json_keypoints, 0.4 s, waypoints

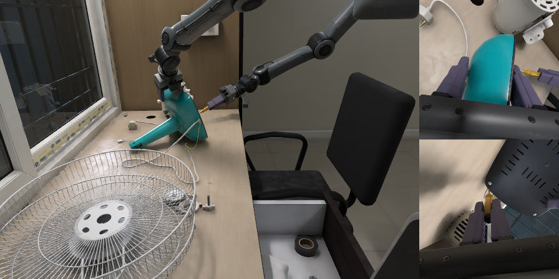R 620 133 72, 54 75 -38, -41 63 66, 12. L 692 328 166, 43 -48 -76, -48 -84 26, 60. Base. Camera -49 1216 461, 49 -78 -40, -85 -52 -3
{"right": {"points": [554.9, 42.7, 117.0, 626.3, 122.9, 60.9, 613.2, 143.1, 82.4]}, "left": {"points": [640.6, 385.7, 256.9, 673.1, 293.9, 176.1, 711.5, 361.2, 155.0]}, "base": [0.0, 0.0, 0.000]}

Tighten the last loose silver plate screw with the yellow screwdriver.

{"right": {"points": [555.2, 39.5, 115.5, 626.4, 126.1, 71.6, 609.6, 136.8, 70.0]}, "left": {"points": [637.9, 383.0, 246.4, 675.4, 303.3, 162.1, 696.7, 339.4, 148.9]}}
